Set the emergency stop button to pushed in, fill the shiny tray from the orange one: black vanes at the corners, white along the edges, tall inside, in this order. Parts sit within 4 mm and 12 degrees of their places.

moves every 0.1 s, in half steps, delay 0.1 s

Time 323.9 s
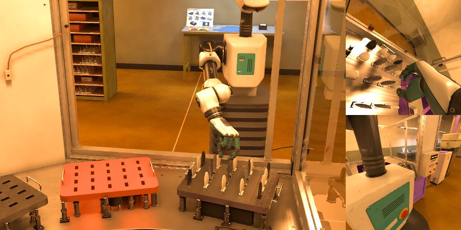C520 R549666593489596474578493438027t515526624i524568625m506567625r490541561l478540557e548644692

R393486533r500500502
R391488532r500500502l500500502
R395488533r500500502
R395486533
R393488533r500499501
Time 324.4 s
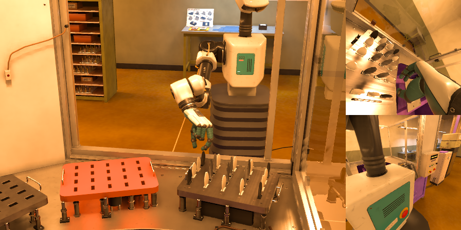C520 R524661600489596474578492438027t515526624i524568625m506567625r490541565l478539559e531645695

R393488531r500499501
R395488531
R400488530
R419488525
R444490519
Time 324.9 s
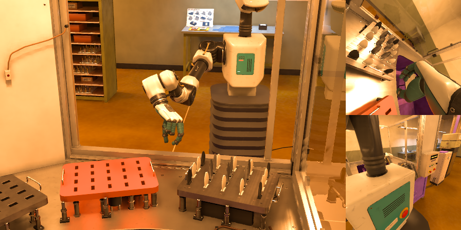C520 R498659607489596475578493438027t515526624i524568625m506567625r490540566l478540560e514641699

R474492512
hold
hold
hold
hold
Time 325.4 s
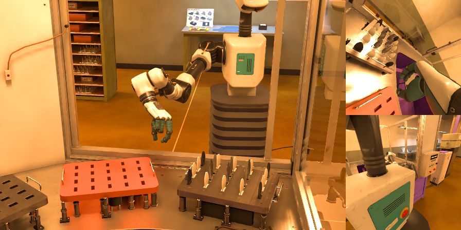C520 R490658609489596475578493438027t515526624i524568625m506567625r490540566l478540560e509638700

hold
hold
hold
hold
hold
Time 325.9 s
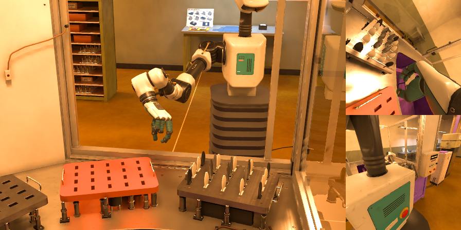C520 R490658609489596475578493438027t515526624i524568625m506567625r490540566l478540560e509639700

hold
hold
